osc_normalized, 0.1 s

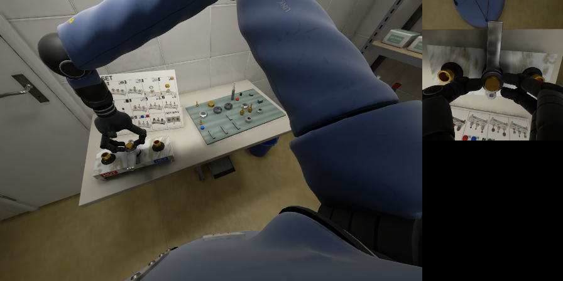R 585 200 110, -2 1 -100, -5 100 1, 34, tips 0 -30 159, 15 26 160, -15 26 160. Base. Camera 130 -23 593, 62 -18 -77, -28 -96 0

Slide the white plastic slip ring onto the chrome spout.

[-0.001, -0.002, -0.012, 0.000, 0.000, 0.000, 0.76, 0.000, 0.000, 0.000, 0.000, 0.000, 0.000, 0.000, 0.000, 0.000, 0.000, 0.000, 0.000]
